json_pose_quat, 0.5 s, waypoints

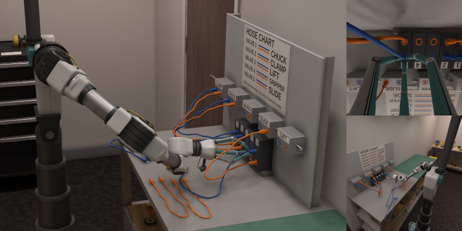R 750 -237 102, 98 -1 -18, 10 87 49, 4, tips 0 -9 200, 8 4 200, -6 4 200. Base. Camera -142 -2156 1025, 27 90 -34, 96 -29 1
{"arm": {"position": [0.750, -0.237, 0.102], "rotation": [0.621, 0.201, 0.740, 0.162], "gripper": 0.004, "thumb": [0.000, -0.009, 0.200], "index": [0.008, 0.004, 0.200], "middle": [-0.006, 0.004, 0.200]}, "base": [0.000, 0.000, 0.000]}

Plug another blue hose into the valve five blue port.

{"arm": {"position": [0.775, -0.242, 0.109], "rotation": [0.621, 0.202, 0.740, 0.160], "gripper": 0.000, "thumb": [0.000, 0.002, 0.195], "index": [-0.006, 0.000, 0.195], "middle": [-0.005, 0.002, 0.200]}}
